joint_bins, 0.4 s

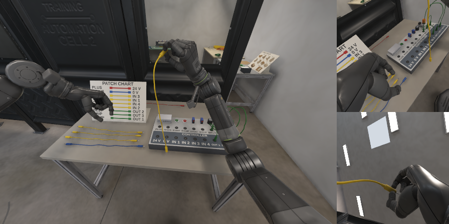R joints 59 9 -23 85 -30 42 59, 524 18 1325, 44 84 31, -60 2 80, 0, tips 18 35 106, 19 56 108, 6 45 63, -10 43 56, -22 42 51. L joints 93 68 -68 102 109 -73 11, 452 250 1101, -18 -29 -94, -85 53 0, 17, tips 15 -25 124, 15 -69 125, 6 -44 74, -10 -40 66, -21 -39 60. Torso joints 280. Base. Head 0 34. Camera 107 2 1384, 79 0 -61, 0 -100 0

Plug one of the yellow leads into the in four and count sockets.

126 141 141 124 130 120 125 0 128 128 128 128 128 128 128 128 128 128 128 128 128 128 128 125 122 126 126 123 133 130 45 128 128 128 128 128 128 128 128 128 128 128 128 128 128 128 128 128 128 128 128 128
